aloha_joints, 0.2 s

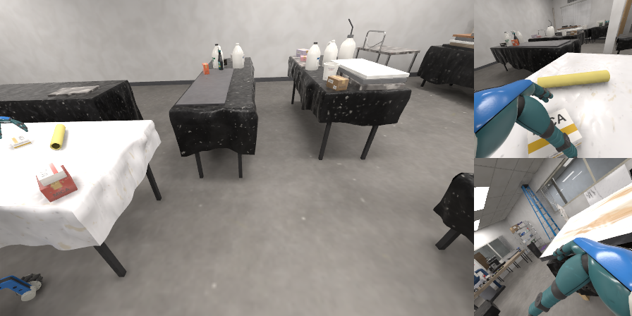R joints 35 21 16 144 -55 -111 86, 418 -464 1163, 81 -55 -21, -56 -83 0, 96, tips 15 -12 123, 21 106 124, 4 106 125. L joints 21 83 -30 53 136 -54 -23, 547 620 842, 12 -52 -84, -97 -22 0, 96, tips 15 12 123, 21 -105 125, 4 -106 125. Torso joints 515. Base. Camera 954 -1061 1349, 49 65 -58, 78 -63 -4
[0.365, 1.448, -0.517, 0.929, 2.379, -0.936, -0.408, 1.00, 0.015, 0.012, 0.123, 0.021, -0.105, 0.125, 0.004, -0.106, 0.125, 0.609, 0.374, 0.280, 2.517, -0.965, -1.929, 1.501, 1.00, 0.015, -0.012, 0.123, 0.021, 0.106, 0.124, 0.004, 0.106, 0.125, 0.515, 0.000, 0.000, 0.000]

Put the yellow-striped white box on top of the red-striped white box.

[0.395, 1.399, -0.516, 0.822, 2.363, -0.983, -0.469, 1.00, 0.015, 0.013, 0.123, 0.021, -0.106, 0.125, 0.004, -0.106, 0.125, 0.609, 0.375, 0.282, 2.518, -0.964, -1.928, 1.501, 1.00, 0.015, -0.012, 0.123, 0.021, 0.106, 0.124, 0.004, 0.106, 0.125, 0.514, 0.000, 0.000, 0.000]
